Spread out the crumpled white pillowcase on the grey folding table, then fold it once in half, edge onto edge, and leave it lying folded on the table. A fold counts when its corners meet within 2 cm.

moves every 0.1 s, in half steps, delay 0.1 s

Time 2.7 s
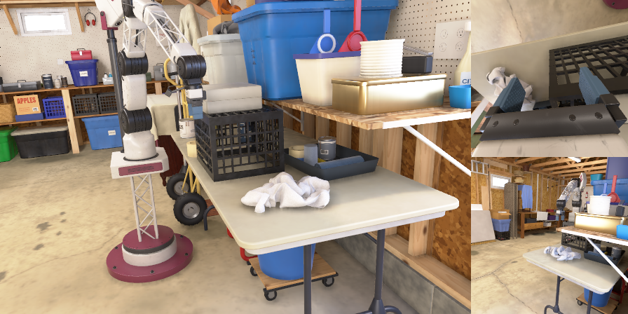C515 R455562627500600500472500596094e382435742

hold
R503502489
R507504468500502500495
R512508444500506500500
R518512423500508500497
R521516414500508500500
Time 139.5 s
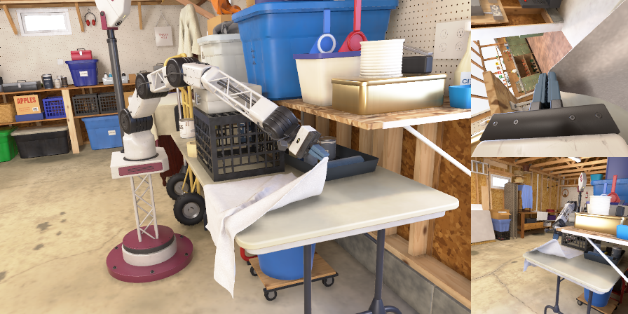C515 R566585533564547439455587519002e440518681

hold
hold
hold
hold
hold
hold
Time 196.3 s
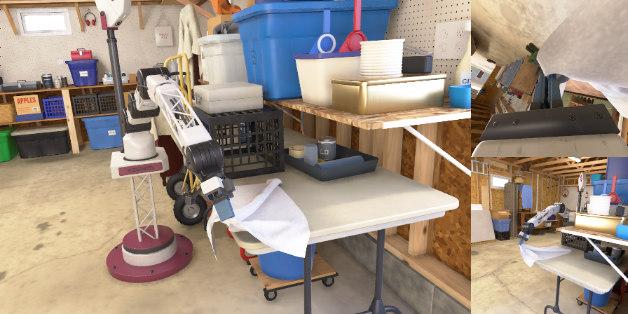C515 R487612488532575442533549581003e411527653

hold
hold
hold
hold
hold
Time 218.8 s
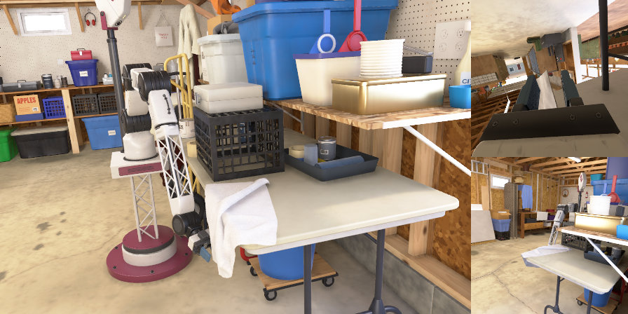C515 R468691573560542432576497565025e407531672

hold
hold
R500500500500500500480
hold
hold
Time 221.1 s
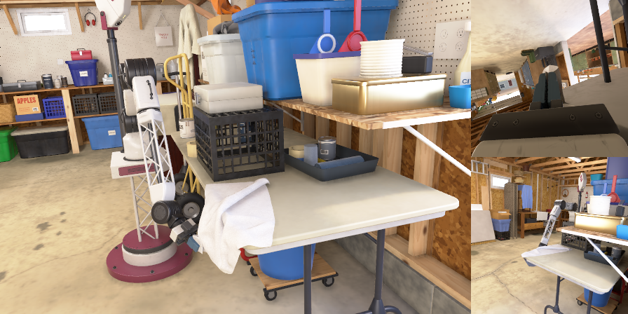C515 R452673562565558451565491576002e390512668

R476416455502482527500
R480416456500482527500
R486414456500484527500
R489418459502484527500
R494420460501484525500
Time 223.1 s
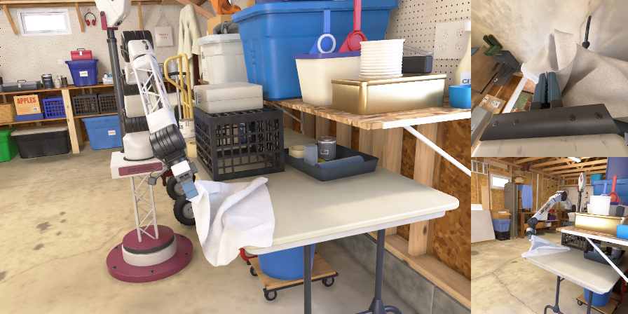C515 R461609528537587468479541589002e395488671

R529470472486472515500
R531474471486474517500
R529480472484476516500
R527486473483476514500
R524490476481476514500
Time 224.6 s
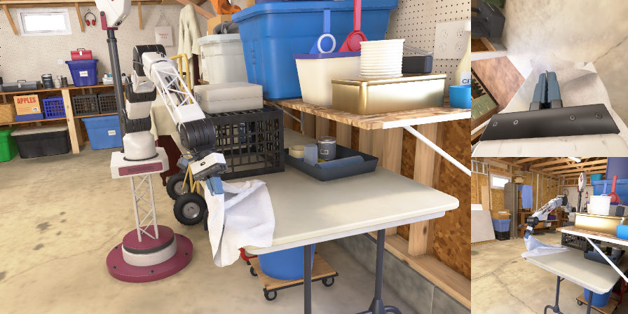C515 R482601506527581449415545526002e408506664

R527504473481478514500
R523504478483480512500
R517502482486484509500
R512502490492490507500
hold
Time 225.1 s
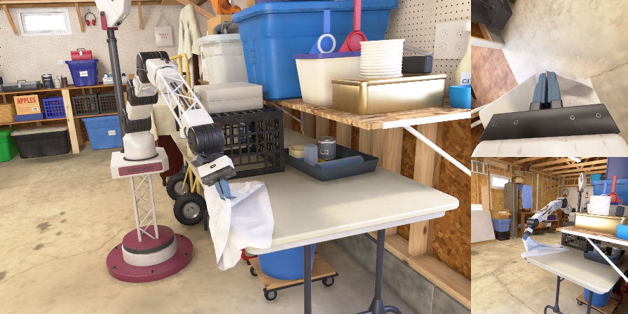C515 R487602500528577443408538506002e410511662

hold
hold
hold
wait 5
R505520488499498503500
R511538476497498503500
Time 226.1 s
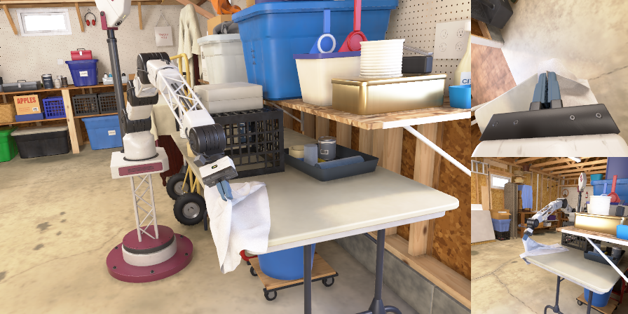C515 R488602499528577442407537504002e411512662

R515556468494500506500
R518558463492500507500
R523560468493500504500
R528552475495500504500
R534536487
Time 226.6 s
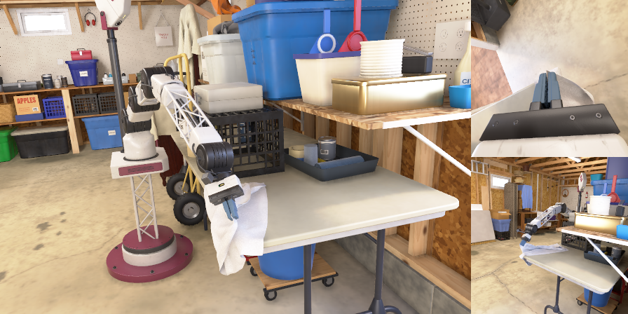C515 R493617491525575438405532501002e416532655

R532526496
R523510499
hold
R502500499
R500500500
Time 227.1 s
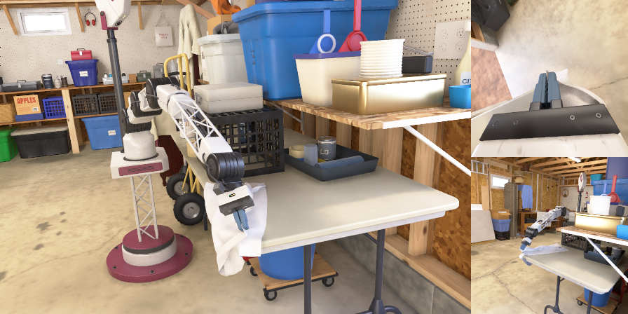C515 R498621489524575438405531501002e419538654

hold
hold
R500500500
hold
hold
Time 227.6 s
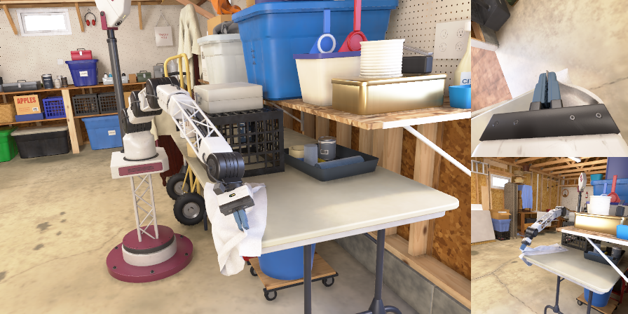C515 R498622489524575438405532501002e419538654

hold
hold
hold
R500500506505496496500
R502500514510492493500
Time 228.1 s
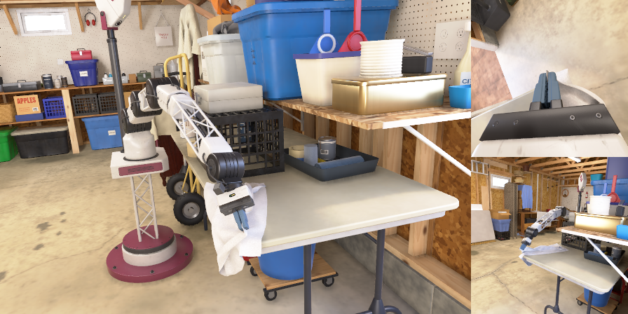C515 R498622490524575438405532501002e419537654

R503500518513488489500
R505502522517486488500
R503500522519486486500
R503498522519486486500
R500500521519486488500
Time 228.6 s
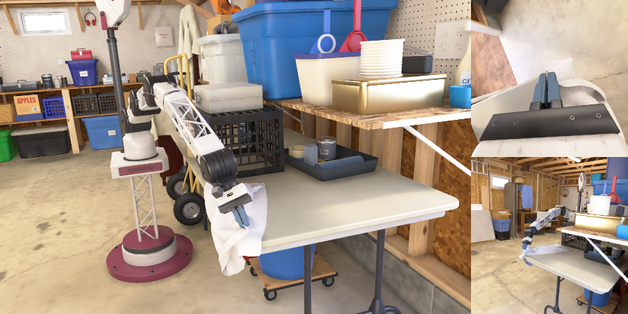C515 R500622495539579453409542496002e415535653

R502500520519488488500
R502498514513490489500
R502500508508494493500
R502500506506496494500
R503500501507496496500
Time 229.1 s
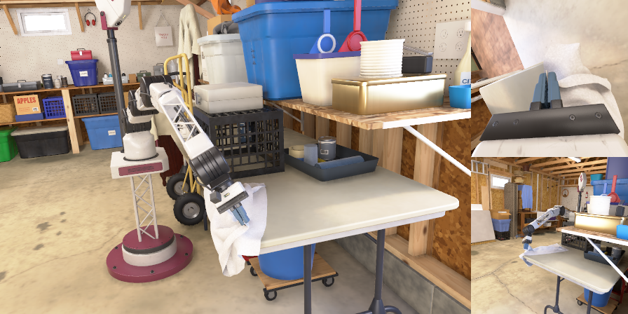C515 R500622499549580467414550494002e413536652

R504498499505496496500e496540499
R502502506505496496500e490560509
R498502515508494493500e486562515
R499504517513490489500e485566507
R502508520517488488500e487568500
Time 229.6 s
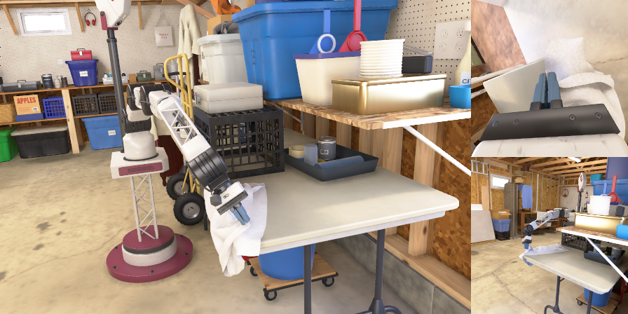C515 R501621501555580474417555494002e411549653

R503512522520488492500e494552494
R503514522522490495500e498534488
R504520520522490497500
R505522517520492496500
R504526513516494497500
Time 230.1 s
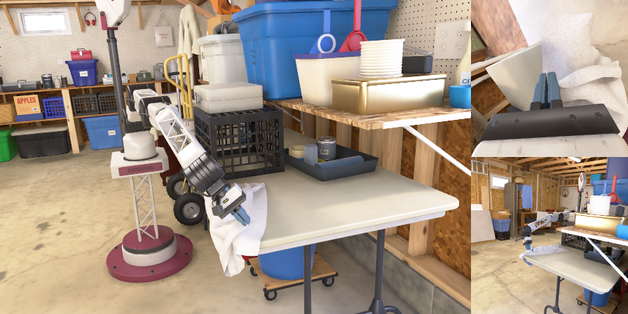C515 R501625506561579495420561497002e410560650

R505526509510496499500
R506530505
R511526507
R525514513
R538510522
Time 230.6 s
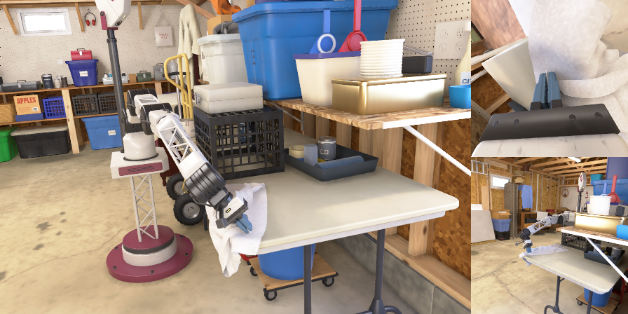C515 R503631509562579501421562499002e412564650

R541510525
R541510523
R543510524
R543510524
R543510524
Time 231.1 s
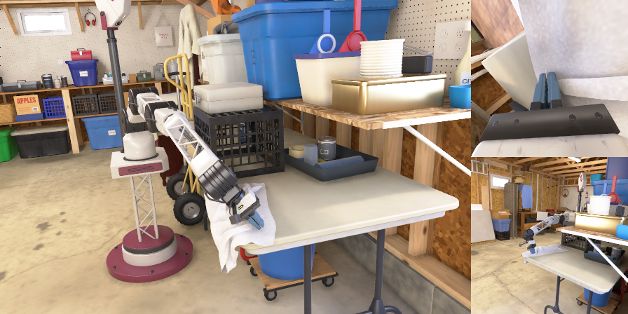C515 R514631515562579501421562499002e417563653

R541510523
R539510523
R531510520
R518510511
hold
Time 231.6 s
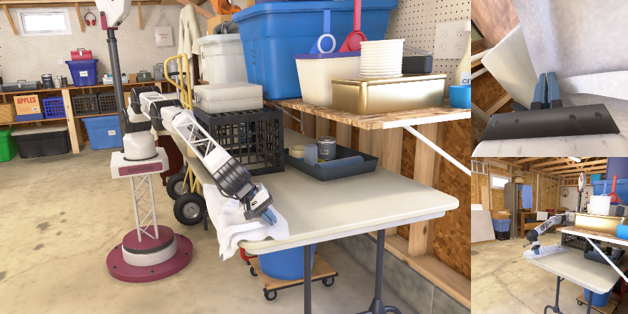C515 R523631520562579501421562499002e421562655

hold
hold
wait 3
R500490494496502499500
R497472484491504499500
R494462475485504498500
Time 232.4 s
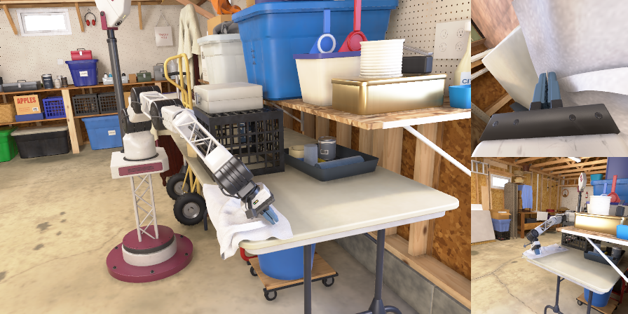C515 R523628518562578498422562498002e421561655

R494466466483504499500
R495478464481506500500
R495488464479508500500
R495494464480508502500
R496496461480506502500
